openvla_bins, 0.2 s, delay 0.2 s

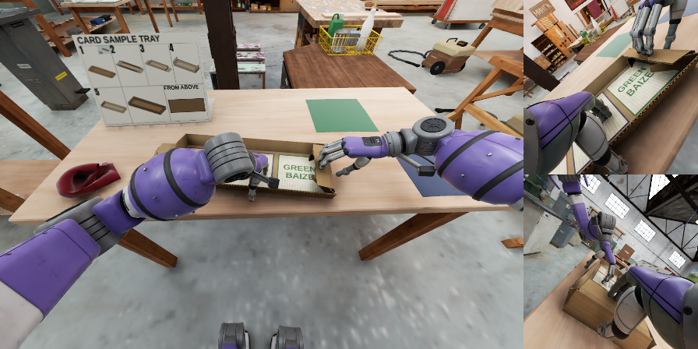R 202 -15 504, -45 51 73, -88 -37 -29, 49, tips 14 15 124, 21 79 125, 4 78 124, -13 79 122. L -12 28 507, -2 65 76, -31 72 -62, 80, tips 15 1 124, 21 -94 125, 4 -94 126, -13 -95 122. Base. Camera 1275, 0 -62 -78

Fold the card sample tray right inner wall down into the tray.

129 129 129 128 130 126 137 128 128 128 128 128 128 128 129 129 128 128 128 128 128 128 128 128 128 218 128 128 128 128 128 128 128 128 128 128 128 128 128 128 128
